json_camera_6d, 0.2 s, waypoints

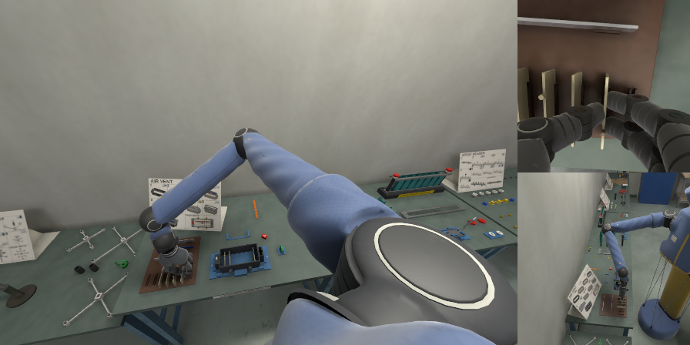R -354 457 797, -1 80 60, 99 -9 14, 0, tips 0 -9 175, 15 10 178, -15 10 178. Base. Camera 875, 0 -80 -60
{"arm": {"position": [-0.354, 0.457, 0.797], "rotation": [-0.165, -0.590, 0.791, 0.986, -0.092, 0.137], "gripper": 0.000, "thumb": [0.000, -0.009, 0.175], "index": [0.015, 0.010, 0.178], "middle": [-0.015, 0.010, 0.178]}, "base": [0.000, 0.000, 0.000]}

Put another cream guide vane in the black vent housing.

{"arm": {"position": [-0.344, 0.438, 0.786], "rotation": [-0.053, -0.595, 0.802, 0.999, -0.032, 0.041], "gripper": 0.000, "thumb": [0.000, 0.018, 0.160], "index": [0.015, -0.013, 0.167], "middle": [-0.015, -0.013, 0.167]}, "base": [0.000, 0.000, 0.000]}
